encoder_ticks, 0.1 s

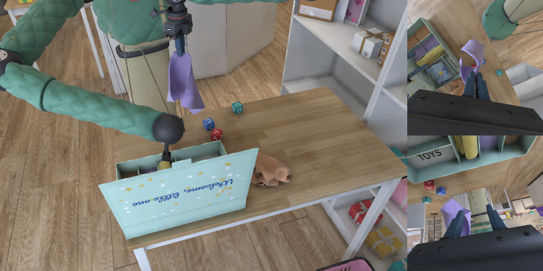R joints 83 37 -100 90 -52 100 62, 686 -149 240, -76 12 -64, -15 -99 0, 50. L joints 90 32 -84 134 94 -94 -42, 496 3 400, 0 0 -100, -59 81 0, 4. Torso joints 838. Base. Camera 1492 -335 962, -67 28 -68, 42 91 -4
2993,2475,912,3077,1452,3189,2749,50,3072,2414,1094,3571,3114,973,1569,4,838,0,0,2048

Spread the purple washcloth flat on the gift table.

2993,2475,912,3077,1452,3189,2749,50,3072,2414,1094,3571,3114,973,1567,0,838,0,0,2048
